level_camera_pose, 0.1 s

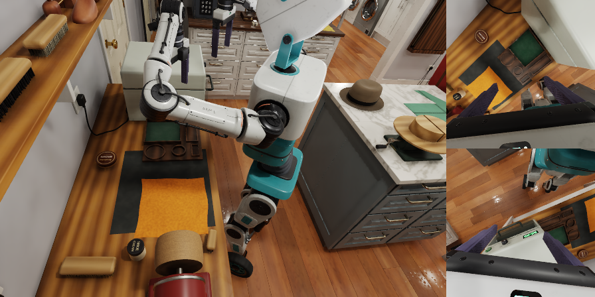R 42 468 1098, 0 100 0, -40 0 -91, 128. L -122 504 794, 0 100 0, 40 0 91, 128. Base. Camera 830, 8 71 70, 99 -11 0
R511617525500600500460500409128 L469626449500600500540500591128 B500500500

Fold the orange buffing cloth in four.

B500500573
